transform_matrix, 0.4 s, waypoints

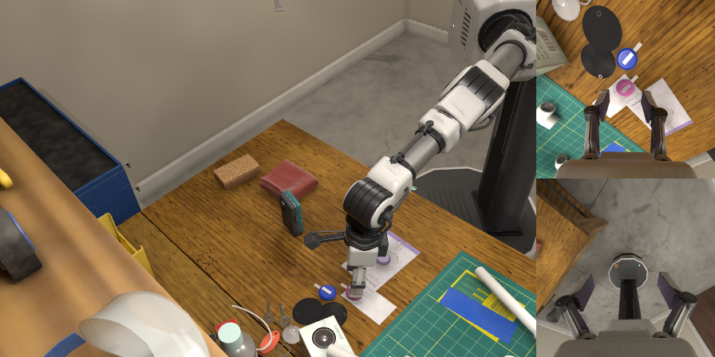R 648 13 287, 0 0 -100, 0 -100 0, 96. L 500 786 54, 10 0 -100, 0 -100 0, 52. Camera 557 1392 915, 10 -72 -68, -99 -4 -11
right matrix: 1.000 0.000 -0.002 0.648 0.000 -1.000 -0.002 0.013 -0.002 0.002 -1.000 0.287; gripper: 0.096
left matrix: 0.995 0.000 0.097 0.500 0.000 -1.000 0.001 0.786 0.097 -0.001 -0.995 0.054; gripper: 0.052

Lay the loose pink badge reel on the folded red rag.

right matrix: 1.000 0.001 -0.002 0.649 0.001 -1.000 -0.004 0.014 -0.002 0.004 -1.000 0.287
left matrix: 0.995 0.001 0.098 0.504 0.001 -1.000 0.002 0.790 0.098 -0.002 -0.995 0.017
